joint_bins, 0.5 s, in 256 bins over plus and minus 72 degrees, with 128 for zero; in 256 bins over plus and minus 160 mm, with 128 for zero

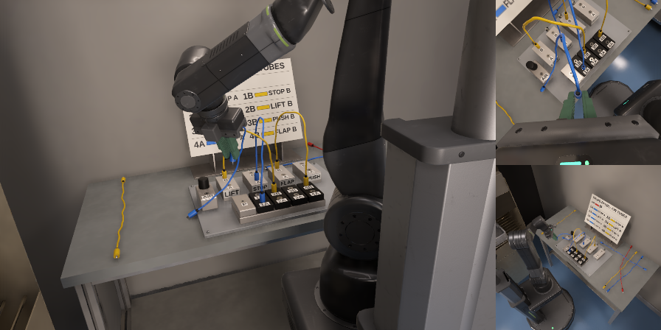R joints -61 9 111 -27 66 108, 341 200 230, 35 -23 -91, -56 -83 0, 13. Torso joints 465. Base. Camera -451 244 523, 92 -9 -38, -13 -99 -7

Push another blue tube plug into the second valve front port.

158 130 165 73 77 136 0 128 128 128 128
